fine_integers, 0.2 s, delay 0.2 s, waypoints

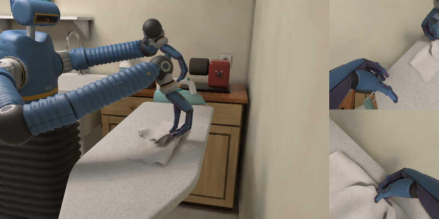R 831 -306 916, -21 0 -98, 98 -3 -21, 2, tips 15 31 144, 23 49 142, 6 47 141, -11 45 139. L 755 -14 1051, -2 0 -100, -100 3 2, 50, tips 15 -9 144, 23 -74 142, 6 -74 142, -11 -74 137. Camera 1007 -1290 1294, -21 94 -29, 98 22 2
83096,-30605,91585,-21385,-20811,2199,224,1501,3086,14435,2329,4873,14236,635,4747,14148,-1052,4546,13855,75465,-1365,105114,21787,-22361,-214,4966,1457,-899,14387,2323,-7357,14206,579,-7373,14206,-1077,-7434,13723

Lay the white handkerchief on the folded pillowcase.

82989,-30664,91678,-21426,-20831,2227,4809,1506,899,14355,2285,7342,14252,635,7342,14228,-1033,7095,13753,75458,-1431,105076,21778,-22371,-215,4973,1464,-759,14371,2317,-7325,14193,575,-7376,14202,-1073,-7345,13756
